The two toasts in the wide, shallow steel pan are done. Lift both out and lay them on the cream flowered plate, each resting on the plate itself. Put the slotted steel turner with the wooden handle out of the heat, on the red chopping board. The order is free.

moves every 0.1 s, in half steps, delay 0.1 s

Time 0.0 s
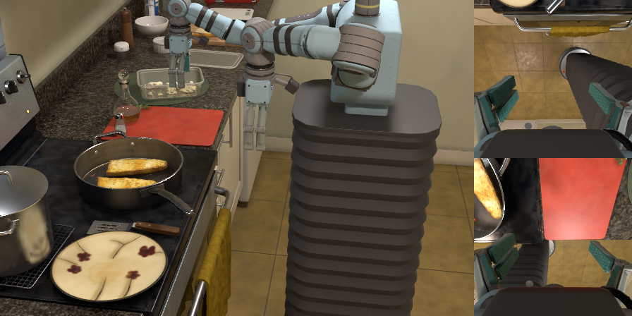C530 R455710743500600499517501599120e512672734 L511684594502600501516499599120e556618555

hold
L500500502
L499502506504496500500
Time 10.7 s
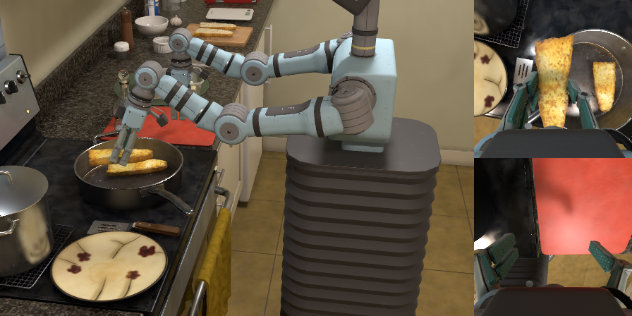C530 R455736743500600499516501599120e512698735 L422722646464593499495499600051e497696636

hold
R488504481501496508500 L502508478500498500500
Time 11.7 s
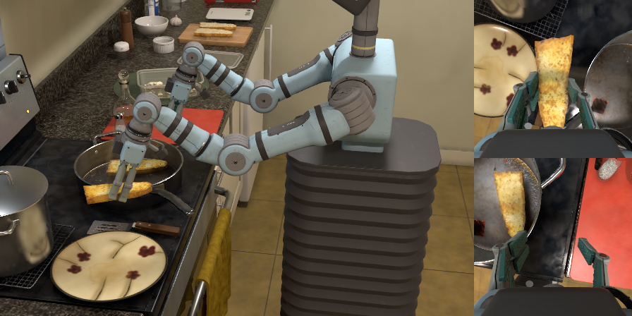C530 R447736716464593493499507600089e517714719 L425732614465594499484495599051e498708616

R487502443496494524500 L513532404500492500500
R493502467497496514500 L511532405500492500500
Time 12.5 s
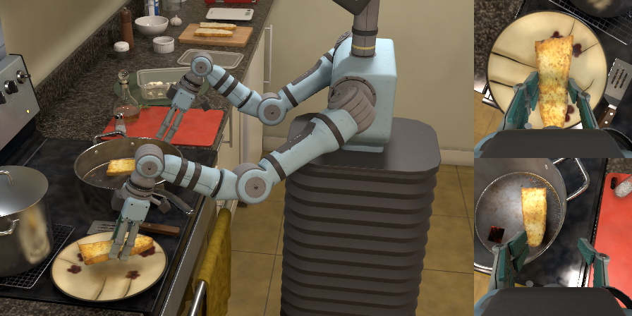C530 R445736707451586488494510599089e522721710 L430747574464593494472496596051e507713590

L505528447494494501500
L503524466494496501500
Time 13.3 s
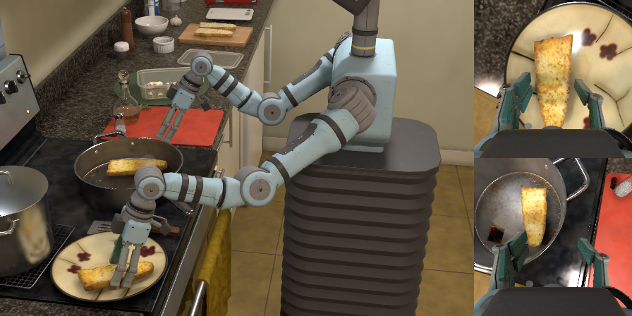C530 R445736707451586488494510599089e522721711 L431754563466593489469499595078e509712586

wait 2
R491484493 L505482506496506498500
R482468482 L509462513492514499500
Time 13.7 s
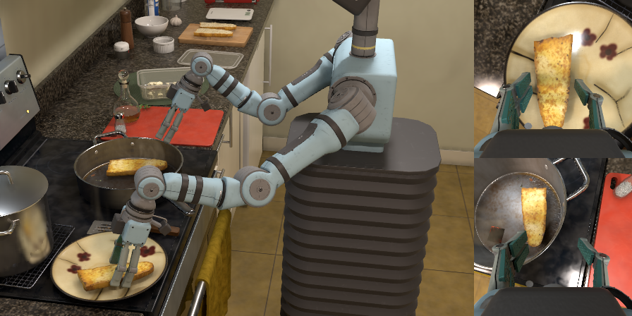C530 R445736707451586488494510599089e522721711 L431753563466593489469500595078e509712586

R471470467500498498500 L513450533492524499500
R460484453500494498500 L513448553496532498503
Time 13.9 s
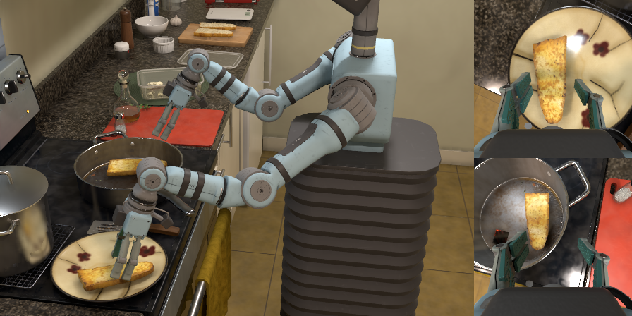C530 R442732704451587488494510599089e520717710 L433748565465593488475503597078e509713586

R449506446 L511452573500538498500
R447528449498494502500 L508460586504542500509
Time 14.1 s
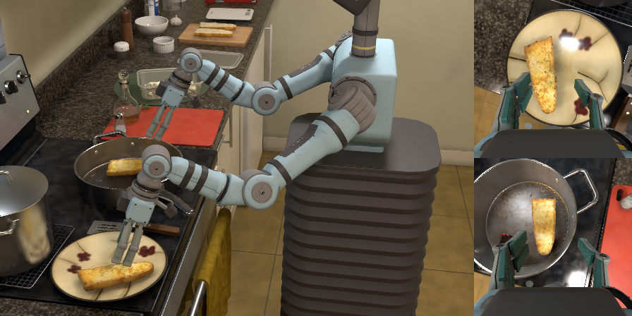C530 R437731699453587488492509599089e517711709 L434742572464593491488505599080e510714586

R456546460 L506462592506544501500
R467558473 L505462596506544503506
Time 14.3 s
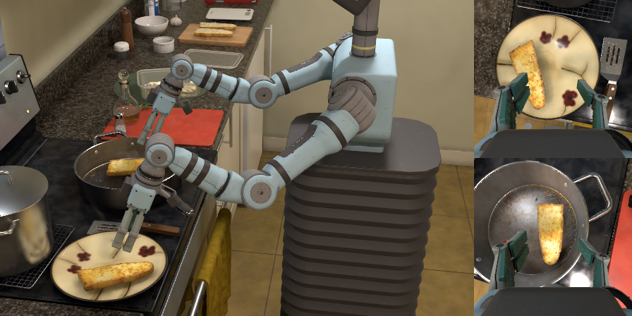C530 R432736693454588487490510599089e515706708 L435738581462592497503504600087e510715588

R481560486500502504500 L507466594507544505500
R487558493502504504500 L507470594507544507500
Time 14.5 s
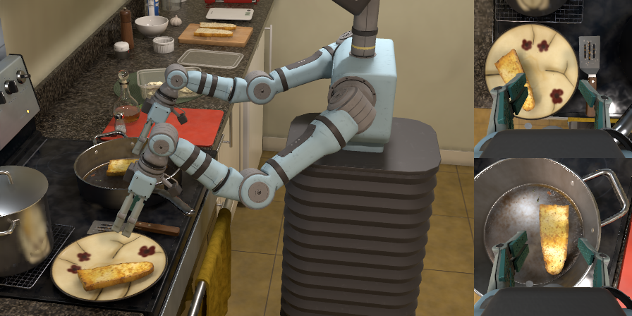C530 R429742691454588487490510599089e514702708 L435734591460592504518503598092e509716590

R492550499500504504500 L504474590505542508500
R496540500498504504500 L502476588505540508500
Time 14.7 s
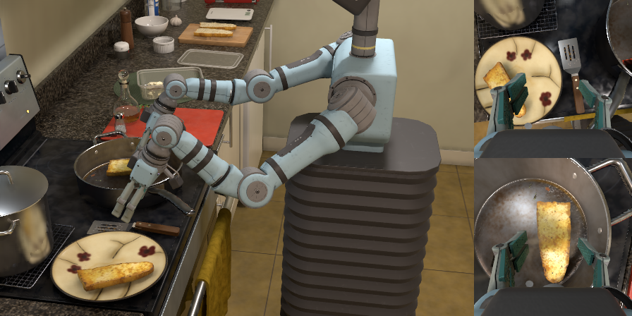C530 R428748691453587489492508599089e514701707 L435731601459590512533503594092e508717593

R496532502 L501480580505536508500
R496528504498502502465 L502484566503530508500
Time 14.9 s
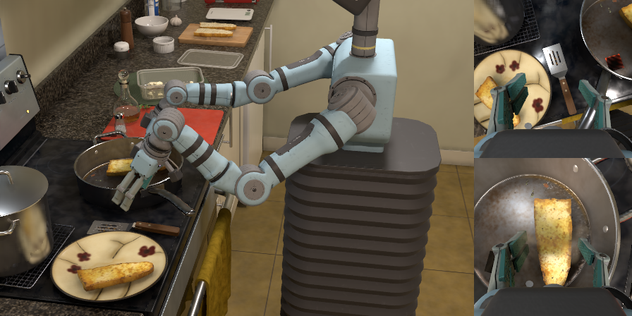C530 R427752691452587489493509599089e514702708 L435729610458589518546503589092e507717596

L503490538
R500504500 L501494514502506502500
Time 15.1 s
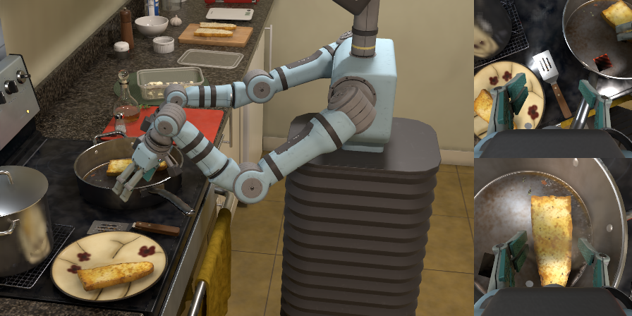C530 R427755691451587489494509599085e513702708 L436728616458588522554505584092e506718600

hold
hold
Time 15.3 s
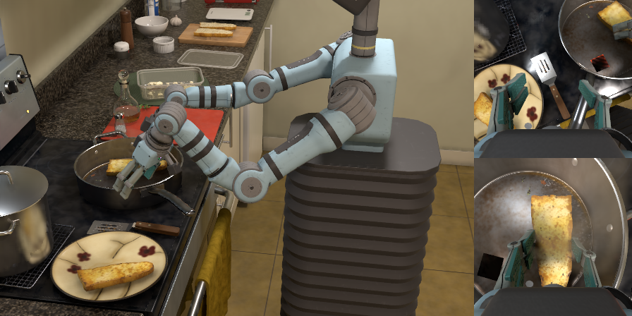C530 R427755691451586489494510599059e514702708 L436727617458587523555504584092e506718600

hold
L500502500
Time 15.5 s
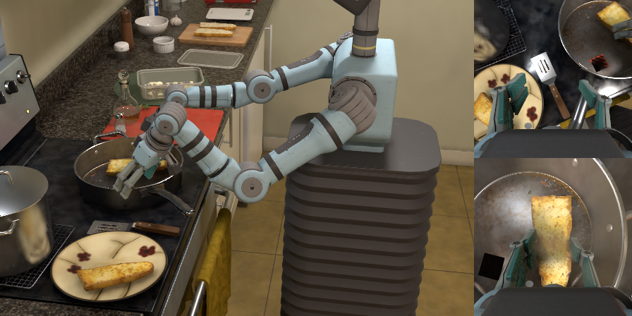C530 R427754691451586489494509599058e514702708 L436727616458587524555504584092e506718600

hold
R502504500
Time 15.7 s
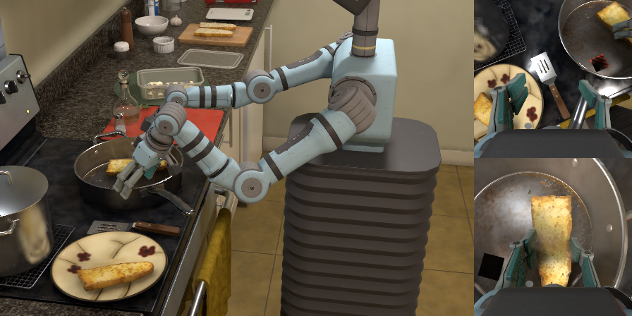C530 R427754691451586489494509599058e514702708 L436727617458587524555504584092e506718600

hold
hold
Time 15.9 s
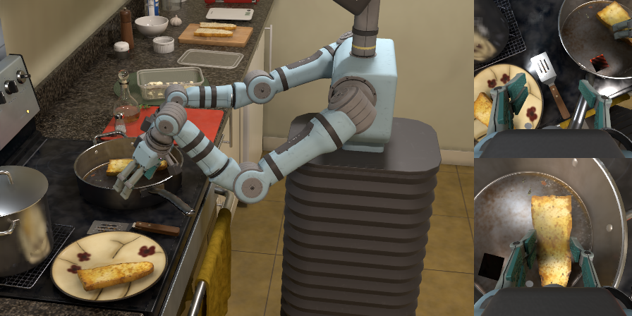C530 R427754691451586489494510599058e514702708 L436727617458587524555504584092e506718600

R498484498 L502488520500510502500
R498464496 L504476544499522506506
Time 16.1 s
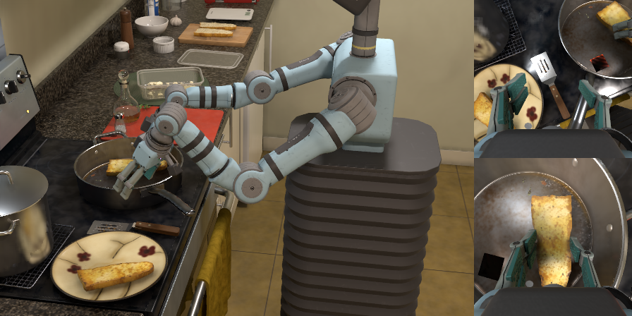C530 R427754691451586489494509599058e514702708 L436727617458587524555504583092e506718600

R497450492500496498500 L506470566499530512500
R501442490502490498500 L509466579501536516512
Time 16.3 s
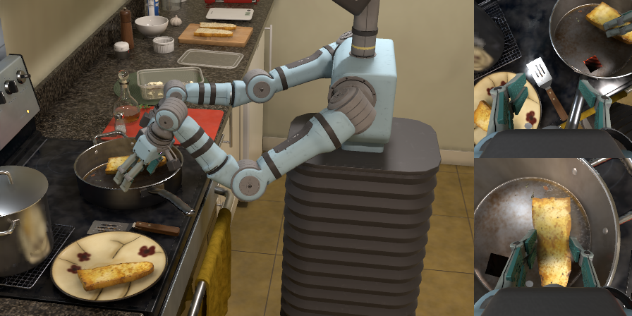C530 R427750690451587489493509599057e513701708 L436724622457586528563506577095e505717602

R509432489505474493500 L510462587502540518500
R517424492507456491500 L510458589502542520507
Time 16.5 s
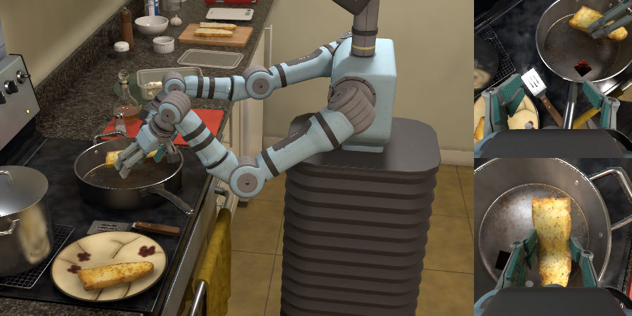C530 R427743689453587487488508599057e513698708 L437721631456583534573511568105e504717606

R528428501507444491500 L510458589500542520500
R537438511505440491500 L510460589498542520500
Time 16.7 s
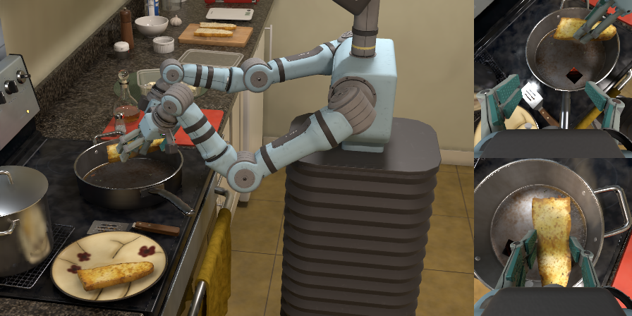C530 R429735688458589482471506596057e511693708 L438716641456580540581516556111e503717611

R539444514503436494500 L510462591498544522500
R540448516502434496500 L512464591498542520500
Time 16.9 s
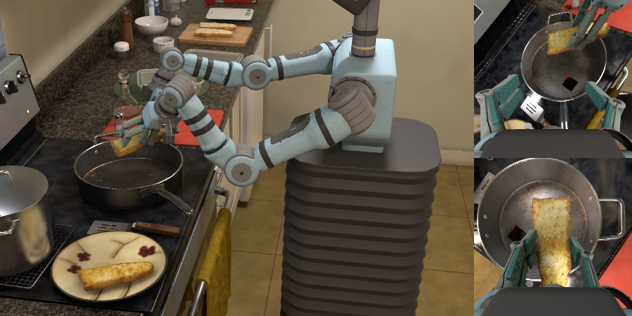C530 R433728690465590475450505587057e511692711 L439712651457578546588524542111e502716617

R538452517500436498500 L512466587496538518500
R538454519498436498500 L511470581496534518500
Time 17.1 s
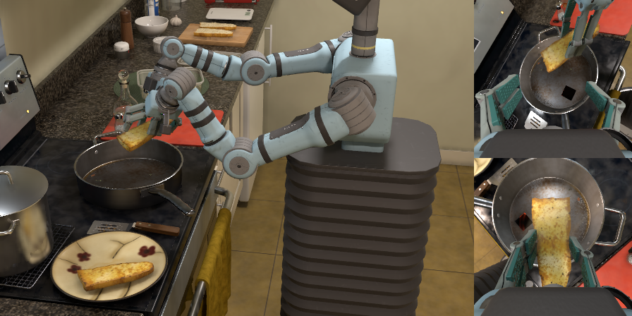C530 R437723692473591468431505572057e510690714 L440708660459575551591531528111e501714624

R538460521496438500500 L513476571495530516500
R538464519494444503500 L511484557495524514500
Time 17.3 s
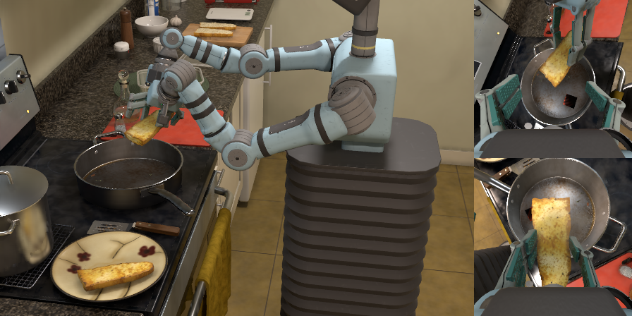C530 R440718694481590462416505554057e509686718 L441705669460574554591537516111e501712630

R534472517494452505500 L505492534497514508500
R528480516496460504500
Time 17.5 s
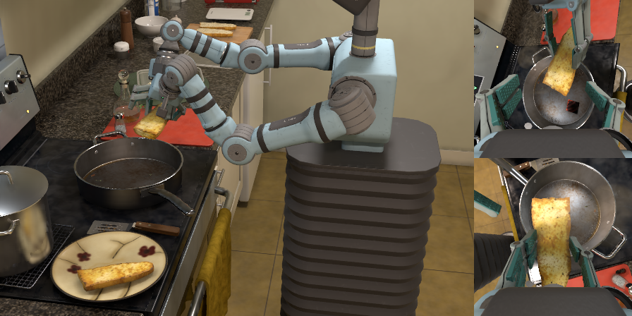C530 R444715696487589457407504537057e509684721 L442704675461573556591542507111e501710635

R515490509496476502500
hold
